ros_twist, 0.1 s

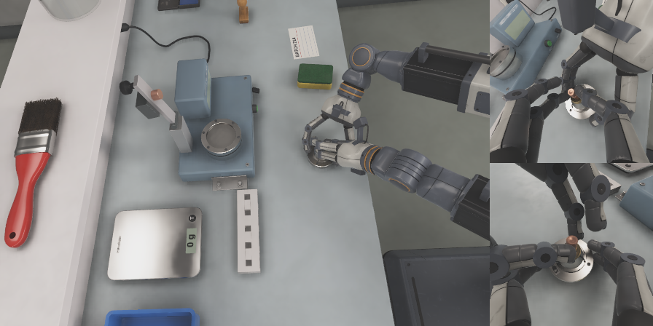R 558 -323 21, 44 63 -63, 85 -52 8, 62, tips 0 -44 145, 12 32 146, -12 40 147. L 555 -321 67, 53 -62 -58, -85 -32 -42, 12, tips 0 13 146, 12 -23 146, -12 -8 147. Camera 672 145 889, 8 -46 -88, -99 2 -10

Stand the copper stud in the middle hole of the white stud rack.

right_twist: {linear: {x: 0.000, y: 0.000, z: 0.000}, angular: {x: 0.00, y: 0.00, z: 0.00}}
right_gripper: {position: 0.048}
right_thumb: {thumb_x: 0.000, thumb_y: 0.000, thumb_z: 0.000}
right_index: {index_x: 0.000, index_y: 0.000, index_z: 0.000}
right_middle: {middle_x: 0.000, middle_y: 0.000, middle_z: 0.000}
left_twist: {linear: {x: -0.002, y: 0.000, z: 0.013}, angular: {x: 0.00, y: 0.00, z: 0.00}}
left_gripper: {position: 0.000}
left_thumb: {thumb_x: 0.000, thumb_y: 0.000, thumb_z: 0.000}
left_index: {index_x: 0.000, index_y: 0.000, index_z: 0.000}
left_middle: {middle_x: 0.000, middle_y: 0.000, middle_z: 0.000}
